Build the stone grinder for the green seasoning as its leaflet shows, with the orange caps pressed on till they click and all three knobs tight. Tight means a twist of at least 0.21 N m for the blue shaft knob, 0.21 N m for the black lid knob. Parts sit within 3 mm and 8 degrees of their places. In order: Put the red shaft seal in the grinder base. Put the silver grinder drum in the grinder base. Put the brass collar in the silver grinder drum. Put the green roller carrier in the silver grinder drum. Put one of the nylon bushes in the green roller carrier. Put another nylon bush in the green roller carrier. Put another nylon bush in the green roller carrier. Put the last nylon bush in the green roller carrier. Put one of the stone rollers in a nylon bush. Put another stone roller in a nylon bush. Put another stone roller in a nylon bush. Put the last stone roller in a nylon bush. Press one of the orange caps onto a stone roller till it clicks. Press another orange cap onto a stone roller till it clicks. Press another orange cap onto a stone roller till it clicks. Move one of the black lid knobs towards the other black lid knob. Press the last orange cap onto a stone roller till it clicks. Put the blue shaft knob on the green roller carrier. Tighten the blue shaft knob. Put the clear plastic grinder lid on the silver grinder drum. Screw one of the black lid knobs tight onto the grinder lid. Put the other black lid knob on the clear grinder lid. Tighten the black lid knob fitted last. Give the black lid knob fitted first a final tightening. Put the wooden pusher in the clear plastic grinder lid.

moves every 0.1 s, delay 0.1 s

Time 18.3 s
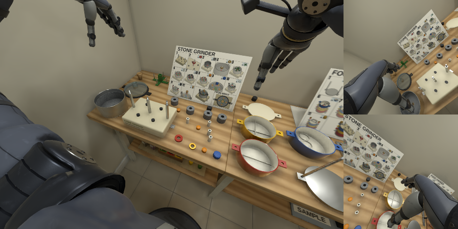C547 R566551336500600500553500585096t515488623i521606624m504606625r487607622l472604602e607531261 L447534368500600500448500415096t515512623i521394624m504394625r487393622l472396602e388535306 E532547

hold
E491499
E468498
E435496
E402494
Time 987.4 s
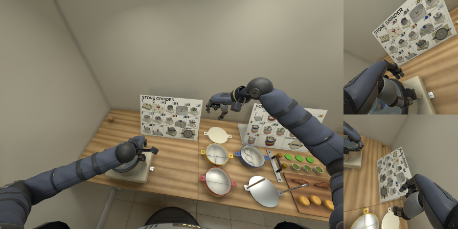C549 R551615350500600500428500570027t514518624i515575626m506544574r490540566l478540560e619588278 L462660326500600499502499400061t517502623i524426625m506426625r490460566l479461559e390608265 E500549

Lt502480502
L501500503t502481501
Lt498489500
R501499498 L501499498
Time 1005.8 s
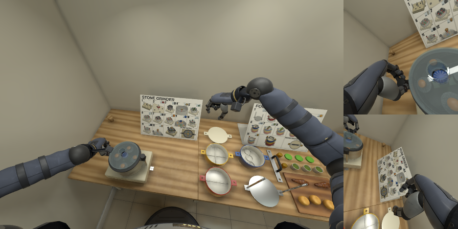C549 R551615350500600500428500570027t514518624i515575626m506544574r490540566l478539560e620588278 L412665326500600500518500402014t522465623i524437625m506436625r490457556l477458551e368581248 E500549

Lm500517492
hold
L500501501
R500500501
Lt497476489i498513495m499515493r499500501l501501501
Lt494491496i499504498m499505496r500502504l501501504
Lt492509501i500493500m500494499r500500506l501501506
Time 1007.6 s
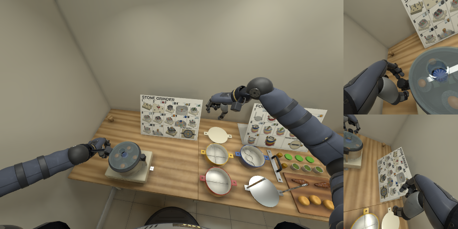C549 R551615350500600500428500570027t514518624i515575626m506544574r490540566l478540560e620588278 L412665326500600500516500401040t515481624i524425625m506425625r490460566l479461560e368580248 E500549

hold
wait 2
Lt500495500i500505500m500505500
hold
Li500505500m500505500
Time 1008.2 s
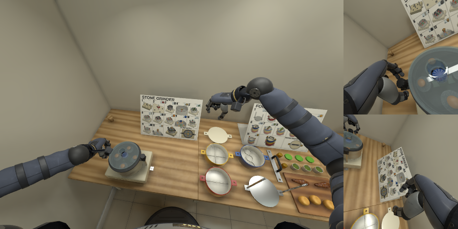C549 R551615350500600500428500570027t514518624i515575626m506544574r490540566l478540560e620588278 L412665326500600500516500401038t515480624i524427625m506427625r490460566l479461560e368581248 E500549

Lt500496500i500505500m500505500
Li500505500m500505500
Lt500496500i500506500m500505500
Lt500496500i500506500m500499500
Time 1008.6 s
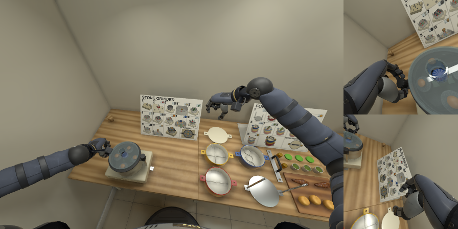C549 R551615350500600500428500570027t514518624i515575626m506544574r490540566l478540560e620588278 L412665326500600500516500401026t515474624i524434626m506433625r490460566l479461560e368581248 E500549

Lt500496500i500506500m500499500
Lt500494499i499504499m500505499
Lt502482494i498510496m500511496r500500498l500500498
L500500500t503475491i497513495m499514495r500500497
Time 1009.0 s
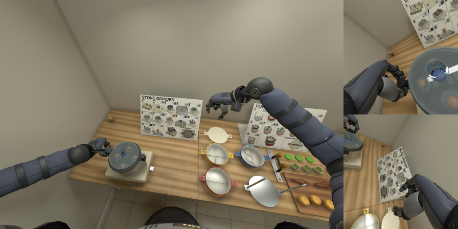C549 R551615350500600500428500570027t514518624i515575626m506544574r490540566l478539560e620588278 L412665326500600500516500401022t515472625i524437626m506433626r490460566l479461560e368580248 E500549

Ll501500497
Lt503475491i498515495m499514495r500500497
Lt503474490i498515495r500500497l501499498
Lt503472489i497516494m500514494l500500498
Lt503471488m500514494r499500497l500500498
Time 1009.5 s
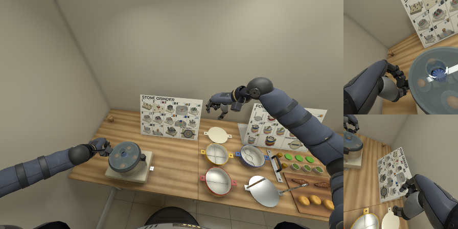C549 R551615350500600500428500570027t514518624i515575626m506544574r490540566l478539560e620588278 L412665326500600500516500401018t515470624i524438625m506436625r491460561l479460556e368581248 E500549

Lm500515494l500500498
Lt504470488i498517494r500499497l501499498
Lm500516493l501499498
Lt504469487r500499498l501499498
Lt504468486r499499499l500499498
Lt504467486i496517493r499499499
Lt504465484i496518492m498517492
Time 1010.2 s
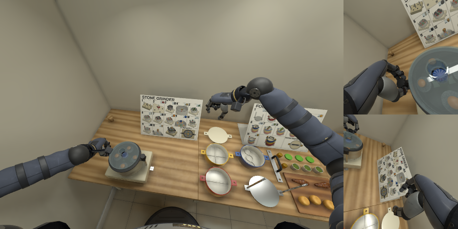C549 R551615350500600500428500570027t514518624i515575626m506544574r490540566l478539560e620588278 L412665326500600500516500401018t515470624i525438625m507436625r490459557l478459551e368581248 E500549

Lr500499499
Li496518493r500498499
hold
hold
L500498500
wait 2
L500498500500502500500
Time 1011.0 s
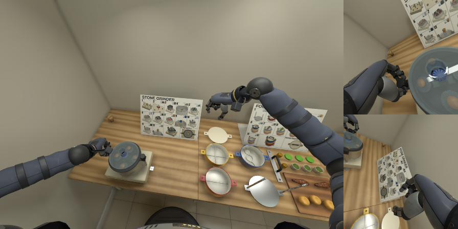C549 R551615350500600500428500570027t514518624i515575626m506544574r490540566l478539560e620588278 L412665326500600500516500401017t515470624i525439625m505436625r490457556l477459551e368581248 E500549

L500498500500504500500
L500498500500504500500
L500499500500504500500
L500499500500505500500i495519492
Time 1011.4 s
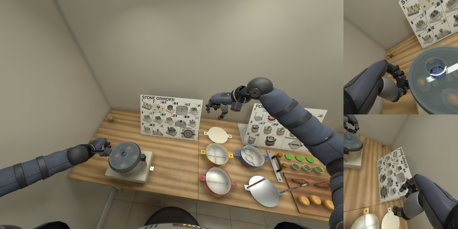C549 R551615350500600500428500570027t514518624i515575626m506544574r490540566l478539560e620588278 L412665326500600500511500401017t515470624i526439625m505436625r490457556l477459551e368580248 E500549

L501498500500505500500
L501499501500505500500
L500499500500505500500t503468485i497518493m501517492
L501499500500505500500i497518493
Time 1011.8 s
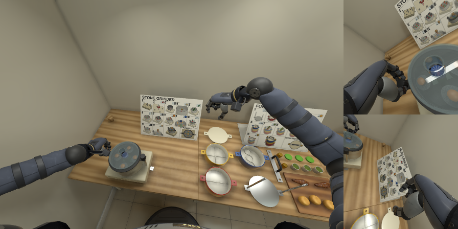C549 R551615350500600500428500570027t514518624i515575626m506544574r490540566l478539560e620588278 L412665326499600501503501400015t516468623i524438625m504437625r490457556l477459551e368579248 E500549

L501500500500504500500t503469486
L501499500500504499500
L501499500500505499500
Lt502467485
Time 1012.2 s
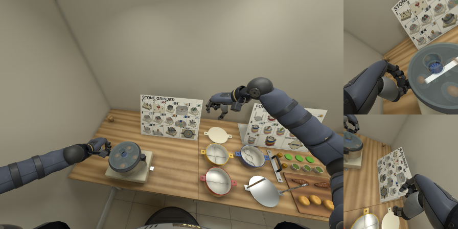C549 R551615350500600500428500570027t514518624i515575626m506544574r490540566l478539560e620588278 L412665326500600501497501400017t517469624i525437626m505437625r490457556l477459551e367577247 E500549

L502499500
hold
hold
L502499500499502500500
L502499500499504500500m500516493
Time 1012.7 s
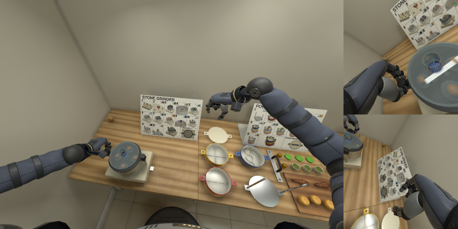C549 R551615350500600500428500570027t514518624i515575626m506544574r490540566l478539560e620588278 L412665326500600501495501400018t518470624i525437626m505437625r490457556l477459551e367577247 E500549

L502499500500505500500
L502499500500505500500
L502499500500505500500
L502499500500505500500t499466484
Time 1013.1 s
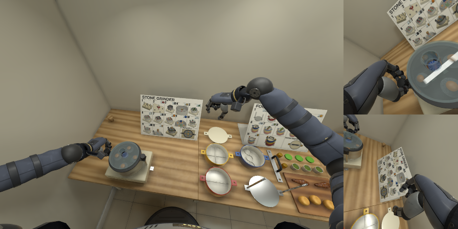C549 R551615350500600500428500570027t514518624i515575626m506544574r490540566l478539560e620588278 L412665326499600500488500401017t519470624i525437626m505437625r490457556l477459551e367576247 E500549

hold
hold
L502499500500503499500
L502499500500505499500t497466484i497518493
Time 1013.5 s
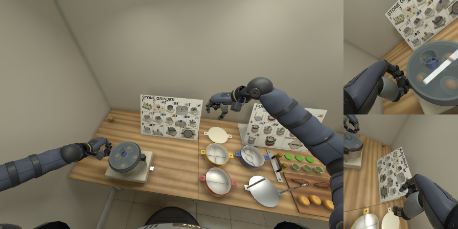C549 R551615350500600500428500570027t514518624i515575626m506544574r490540566l478539560e620588278 L412665326499600500485500401017t519470624i524438626m505437625r490457556l477459551e367576247 E500549

L502499500500505500500
L501499500500505500500
Lt496466484i496515494
hold
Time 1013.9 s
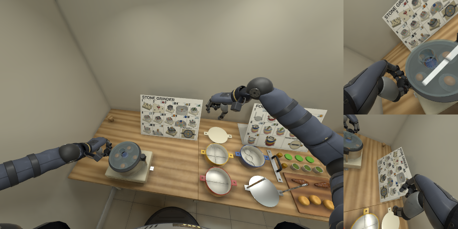C549 R551615350500600500428500570027t514518624i515575626m506544574r490540566l478539560e620588278 L412665326500600501478501402016t520469624i525439625m505437625r490457556l477459551e367575248 E500549

hold
Lt500470486i496517493m500517492
hold
hold
hold
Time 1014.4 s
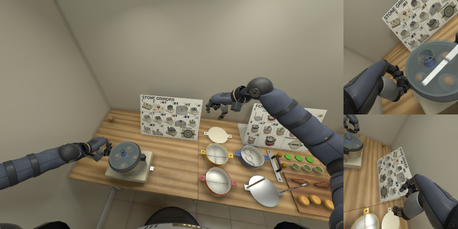C549 R551615350500600500428500570027t514518624i515575626m506544574r490540566l478539560e620588278 L412665326500600501478501402014t520466623i523439625m504436626r490457556l477459551e366575248 E500549

hold
L500500500
Lt498469486
hold
Lt498468485
Lt498469487i498516494m501516492
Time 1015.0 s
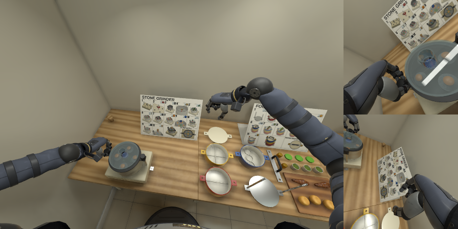C549 R551615350500600500428500570027t514518624i515575626m506544574r490540566l478539560e620588278 L412665326500600501478501402016t522469624i524439625m505436626r490457556l477459551e366575248 E500549

Lt498484495i499508498m501508497
Lt499500500i499500500m499500500l500500501
Lt499501500i499498500m499498500l500500501
Lt499502500i500497500m500497500l501500500
Lt499503500i500497500m500496500l500500499
Lt498508500i500491500m501492500r500502502l500500501
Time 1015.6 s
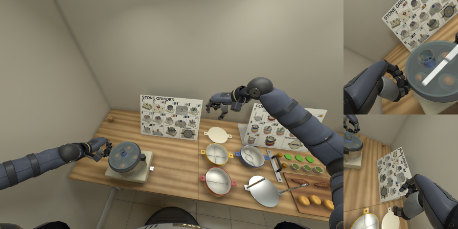C549 R551615350500600500428500570027t514518624i515575626m506544574r490540566l478539560e620588278 L412665326500600501478501402022t522471624i523436626m504433626r490456556l477459551e366575248 E500549

Lt496510500i500491500r500501503l501503503
Lt495507501m502495500r500502506l501502505
Lr500501504l501500503
Lr500503504l501500502
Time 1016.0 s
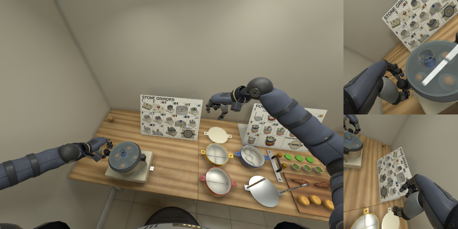C549 R551615350500600500428500570027t514518624i515575626m506544574r490540566l478540560e620588278 L412665326500600501478501402039t517481624i523427626m506426626r490459560l478461555e366575247 E500549

Lt499500500r500502503l501500502
Lr500501503
Li501499500l500500502
Lt499500500l500500502
Lr500499501
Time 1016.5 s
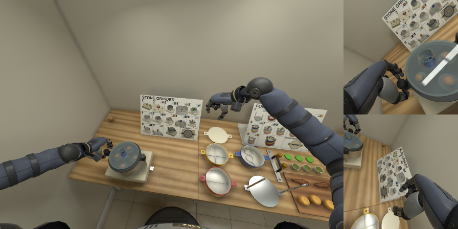C549 R551615350500600500428500570027t514518624i515575626m506544574r490540566l478540560e620588278 L412665326500600501478501402040t516481625i524426626m506425626r490461565l479461558e366575247 E500549

Lr500499501
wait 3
L500501500
hold
hold
L500499500
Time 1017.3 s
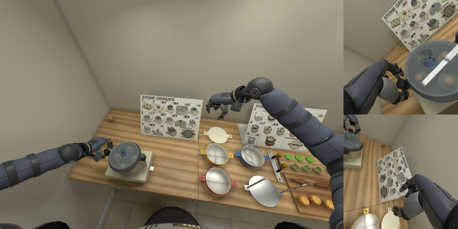C549 R551615350500600500428500570027t514518624i515575626m506544574r490540566l478540560e620588278 L412665326500600500478501402040t515481625i524425626m506425626r490460566l479461559e366575248 E500549

L500496500t500508500i500492500m500492500
L500491501t500509500i500491500m500491500
L500483501
L500477501
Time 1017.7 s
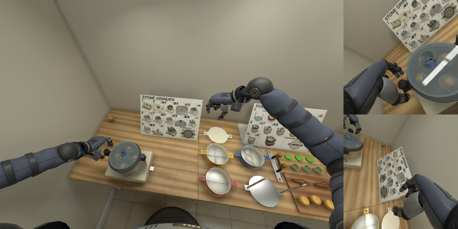C549 R551615350500600500428500570027t514518624i515575626m506544574r490540566l478540560e620588278 L412662326500600500478501402055t515488625i524418626m506418626r490460566l479461559e366574247 E500549

L499473504500498500500
L499473510499495500500
L498475518499492500500
L497478524500489500500
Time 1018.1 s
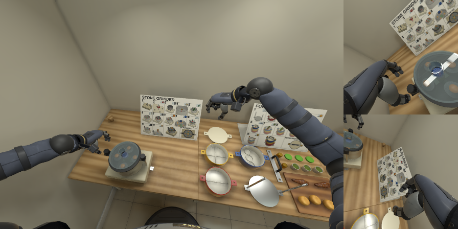C549 R551615350500600500428500570027t514518624i515575626m506544574r490540566l478540560e620588278 L412651330500600500483500401058t515490625i524417626m506417626r490460566l479461559e365569247 E500549

L496479527500487500500
L496480528500487500500
L496482528500488501500
L494485529499489502500
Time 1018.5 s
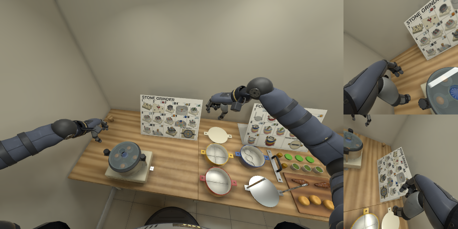C549 R551615350500600500428500570027t514518624i515575626m506544574r490540566l478540560e620588278 L410641343500600500504500400058t515490625i524417626m506417626r490460566l479461559e367573253 E500549

L493488530499490504500
L493491531499490505500
L492493533499490505500
L492494533499491505500e516509529
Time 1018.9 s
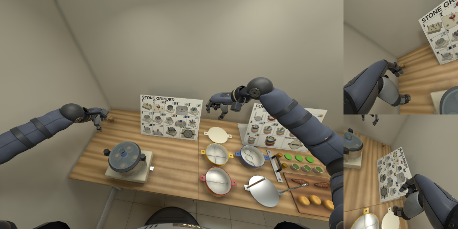C549 R551615350500600500428500570027t514518624i515575626m506544574r490540566l478540560e620588278 L406637356494600497519498402058t515490625i524417626m506417626r490460566l479461559e372579265 E500549

L492493533499491506500e517507530
L492493532500491506500e518506529
L493494528500492505500
L494495524499493504500
